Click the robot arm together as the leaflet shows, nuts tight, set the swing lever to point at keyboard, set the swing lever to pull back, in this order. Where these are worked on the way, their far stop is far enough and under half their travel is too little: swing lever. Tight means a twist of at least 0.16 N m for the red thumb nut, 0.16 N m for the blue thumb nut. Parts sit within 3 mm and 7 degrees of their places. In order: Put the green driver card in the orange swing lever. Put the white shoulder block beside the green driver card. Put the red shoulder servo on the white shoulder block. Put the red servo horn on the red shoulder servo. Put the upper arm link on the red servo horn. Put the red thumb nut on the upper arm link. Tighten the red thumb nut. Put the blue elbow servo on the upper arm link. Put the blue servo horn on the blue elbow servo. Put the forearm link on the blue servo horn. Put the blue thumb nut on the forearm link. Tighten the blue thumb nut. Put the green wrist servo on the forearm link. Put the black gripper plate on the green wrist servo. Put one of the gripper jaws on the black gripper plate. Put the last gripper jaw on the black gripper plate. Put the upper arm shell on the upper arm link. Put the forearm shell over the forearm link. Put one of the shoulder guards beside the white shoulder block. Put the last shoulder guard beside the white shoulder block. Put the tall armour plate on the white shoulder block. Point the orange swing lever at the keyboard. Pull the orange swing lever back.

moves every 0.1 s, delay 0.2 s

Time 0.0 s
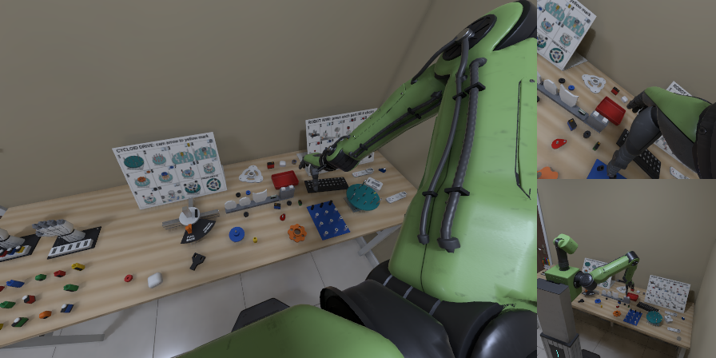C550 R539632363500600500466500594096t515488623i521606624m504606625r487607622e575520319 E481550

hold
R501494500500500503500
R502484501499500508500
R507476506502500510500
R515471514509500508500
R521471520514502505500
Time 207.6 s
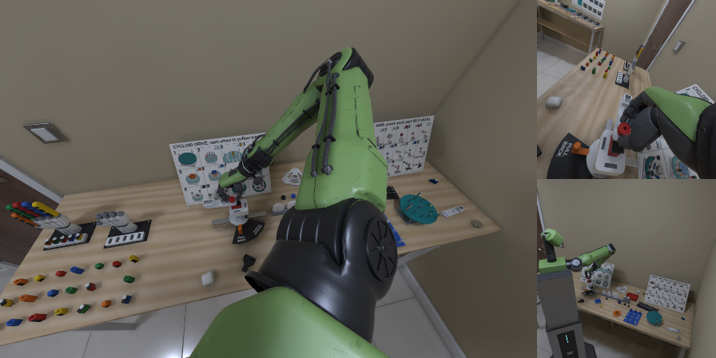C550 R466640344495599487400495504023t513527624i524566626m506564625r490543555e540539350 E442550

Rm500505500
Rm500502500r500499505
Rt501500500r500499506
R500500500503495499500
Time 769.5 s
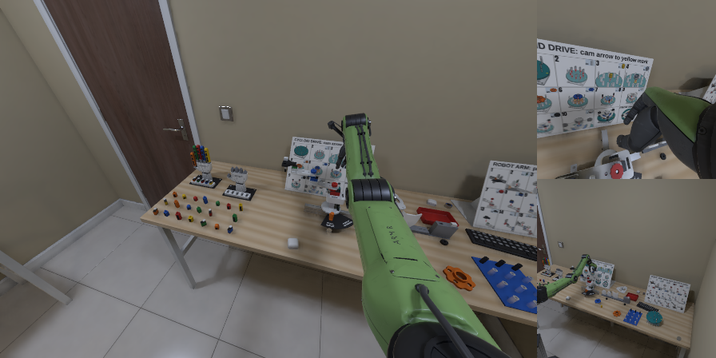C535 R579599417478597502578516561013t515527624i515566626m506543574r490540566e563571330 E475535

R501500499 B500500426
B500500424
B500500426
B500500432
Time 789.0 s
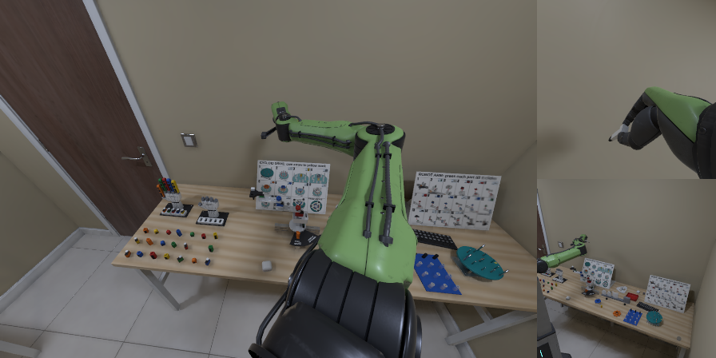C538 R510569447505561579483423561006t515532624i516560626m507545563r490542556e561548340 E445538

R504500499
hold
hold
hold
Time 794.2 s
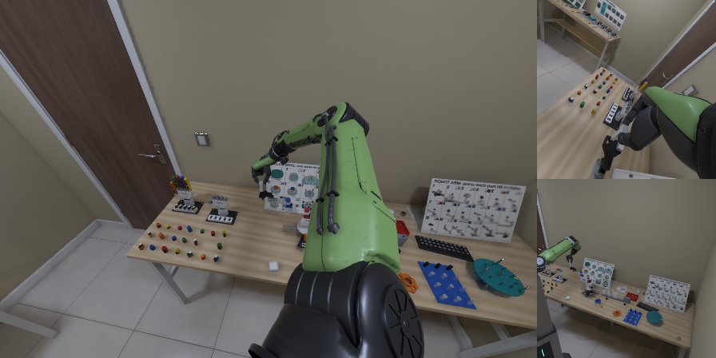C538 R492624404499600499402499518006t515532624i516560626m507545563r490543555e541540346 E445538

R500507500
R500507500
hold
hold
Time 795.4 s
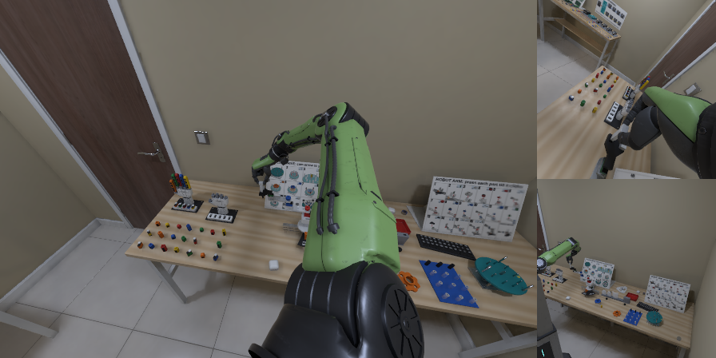C538 R492624404499600499402499518005t515533624i515560626m507545562r490543555e541540347 E445538

R499524500e500523500
R499518500e500519500
R500509500
hold
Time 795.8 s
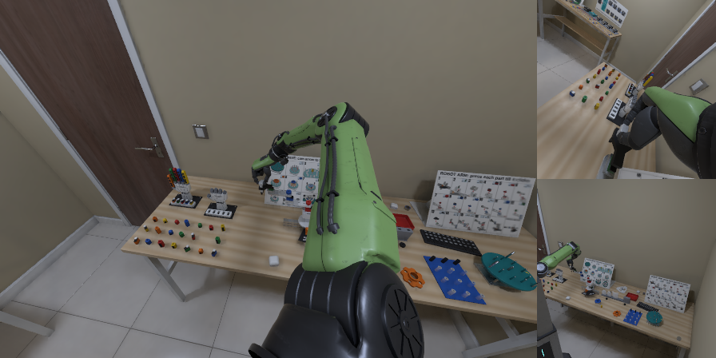C538 R492624404499600499402499518005t515533624i515560626m507545562r490543555e541540346 E445538

hold
hold
hold
Rt502509498i502489497
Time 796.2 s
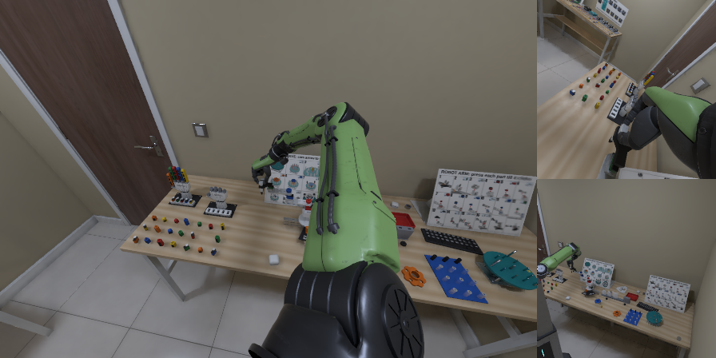C538 R492624404499600499402499518005t515532624i515560626m507545562r490543555e541540347 E445538

Rt501504499i501496499
Rt500499500i500501500
Rt500498500i500502500
Rt500497500i499503500
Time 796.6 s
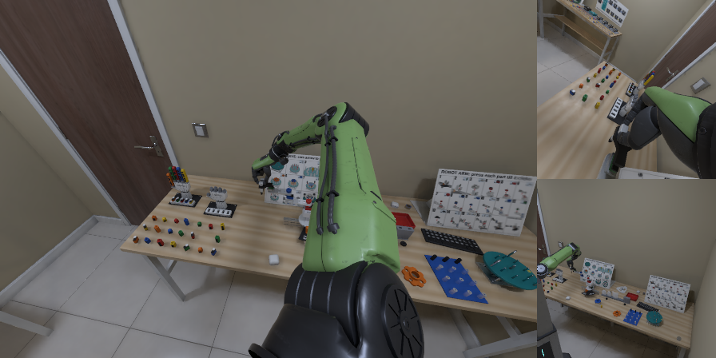C538 R492625404499600499402499518007t516531624i516561626m507545562r490543555e541540346 E445538

Rt500496500i499504500
Rt499495500i499506499m500499504r500498504
Rt500498500r500497506
Rt500499500m500499508r500497507
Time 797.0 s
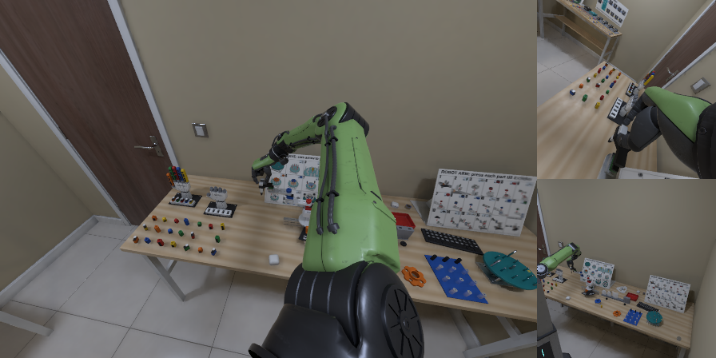C538 R492625404499600499402499518014t515527624i515566626m507545563r490543556e541540346 E445538

Ri500501500m500500505r500499506
Ri501499500r500500504
R500495500499499501500m500500502r500501503
R499490500498499501500i500499500
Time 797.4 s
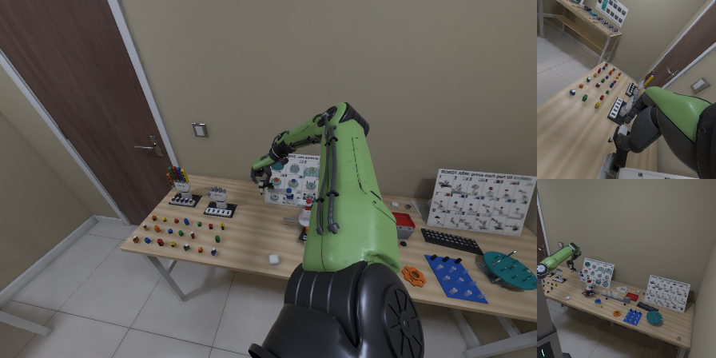C538 R492625404499600499402499518016t515526624i515569625m507544570r490540564e541540346 E445538

R496491501m500500502r500500501
R491496502502501499500m499500502
R488499502503501499500m499500502
R487500502504502499500m500500502
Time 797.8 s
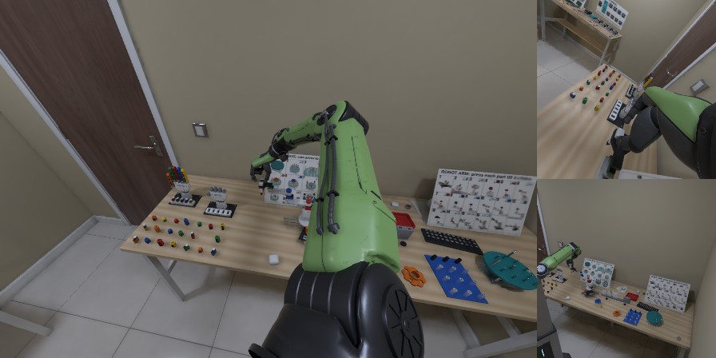C538 R490622405498600499402499518015t515526624i515568625m506543572r490540566e540539346 E445538

R491502501
R496504500502501499500
R500506500502501499500
R500506500502501500500
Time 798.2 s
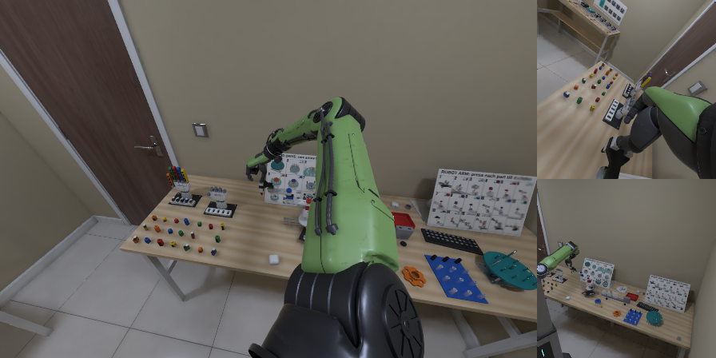C538 R487622405500600503402499520015t515526624i515568625m507543574r490540566e538537347 E445538

R500507500502501500500
R500508500
R501507500501500500500t499499501
Rt499498501
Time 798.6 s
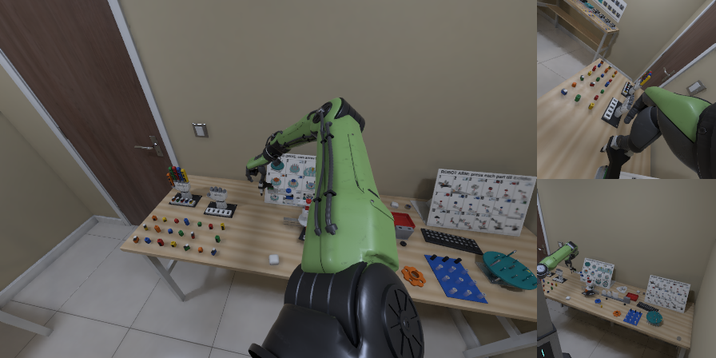C538 R486624406501600505402499521014t516527624i515568625m507543574r490540566e538538347 E445538

R501498500499500500500t499497501
R502491500497499501500
R502492500497498501500t499497501
R501496500
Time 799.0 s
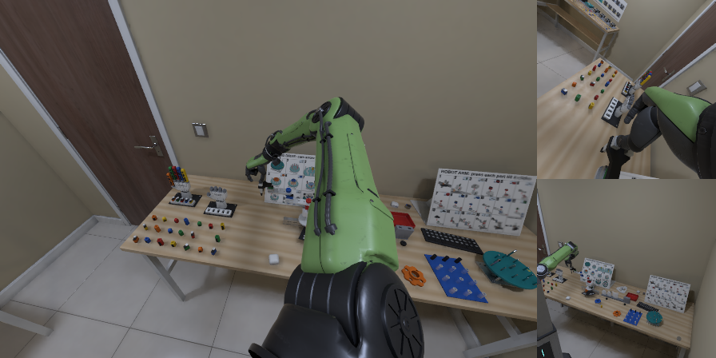C538 R486623406500600504402500520015t515526625i515568625m507543574r490540566e538537347 E445538

Rt500501500
hold
hold
R500495500498500501500t500501499
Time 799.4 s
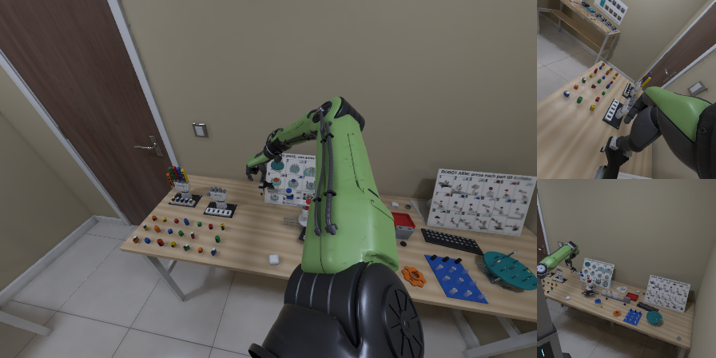C538 R487622406500600503402499519016t515525625i515568625m507543574r490540566e538537347 E445538

R500489500496500501500
R498481499494499502500
R496475497493499502500
R494472493491499502500
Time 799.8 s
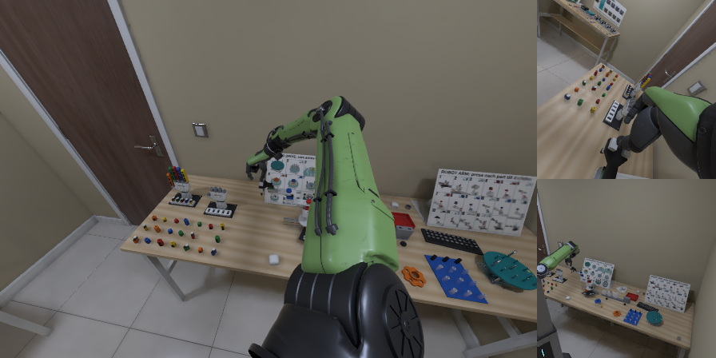C538 R487617405498600498402499519015t515526624i515568625m507543574r490540566e538536346 E445538

R493474489491498501500
R495483491494498500500
hold
R500499499499500500500
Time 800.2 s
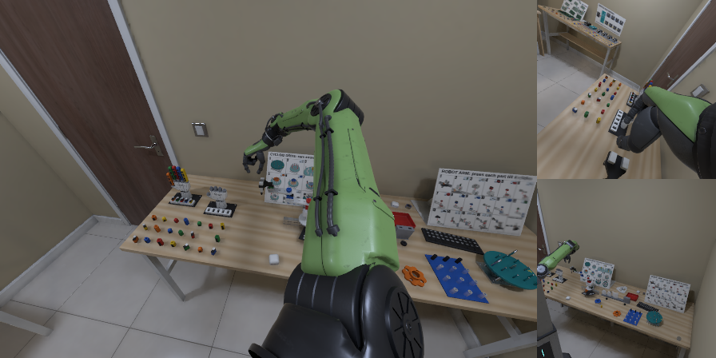C538 R484607402497599486401499517015t515526624i515568625m507543574r490540566e536533346 E445538

hold
hold
Rt500497501i500504501m500500502
Rt500487502i501514502m499500515
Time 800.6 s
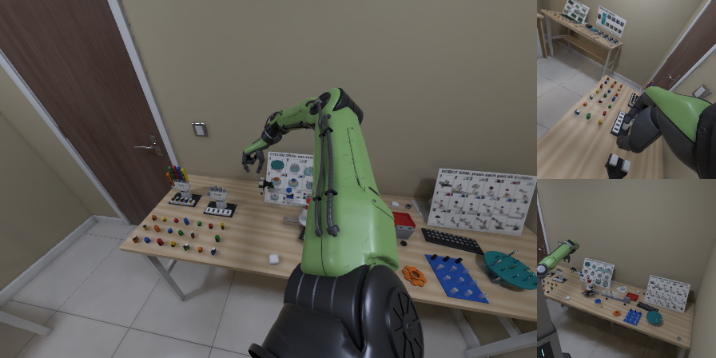C538 R484606402497599486401499517015t515526624i515568625m507543574r490540566e536533346 E445538

Rt500474501i504526501m498517538
Rt500468498i504529498m498550546
Rt500475497i506522497m499553532
Ri505511497m502538510
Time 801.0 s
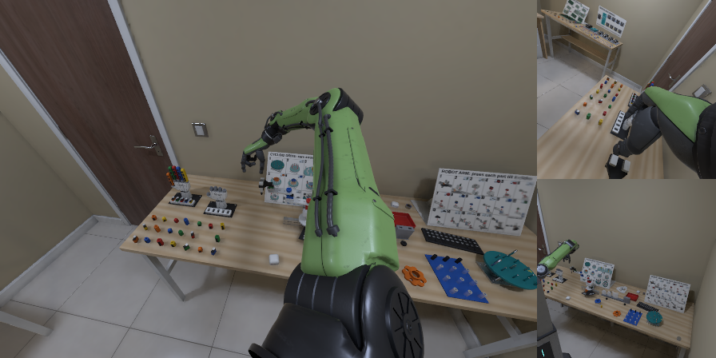C538 R484606402497599486401499517062t515501626i518594627m504562615r490540566e536533346 E445538

Ri504504499m502521500
hold
hold
R500498499e501497500
